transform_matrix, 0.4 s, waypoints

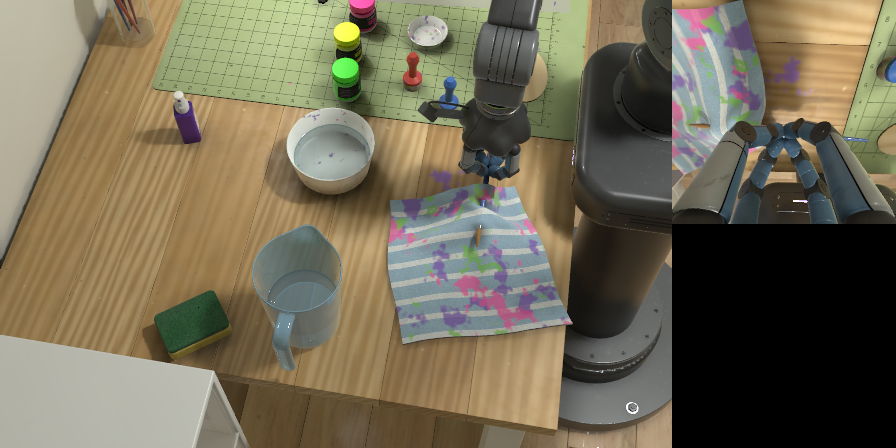R 269 134 63, 0 0 -100, -69 -73 0, 4, tips 0 -10 145, 10 -1 145, -1 10 145, -11 1 145. Camera 278 918 1226, 15 -48 -86, -98 -19 -6
matrix: 0.728 -0.686 0.003 0.269 -0.686 -0.728 0.001 0.134 0.001 -0.003 -1.000 0.063; gripper: 0.004; thumb: 0.000 -0.010 0.145; index: 0.010 -0.001 0.145; middle: -0.001 0.010 0.145; ring: -0.011 0.001 0.145

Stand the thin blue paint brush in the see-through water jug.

matrix: 0.726 -0.687 0.002 0.269 -0.618 -0.655 -0.434 0.141 0.300 0.314 -0.901 0.123; gripper: 0.000; thumb: 0.000 -0.004 0.143; index: 0.001 0.000 0.140; middle: 0.000 0.001 0.140; ring: -0.001 0.000 0.140
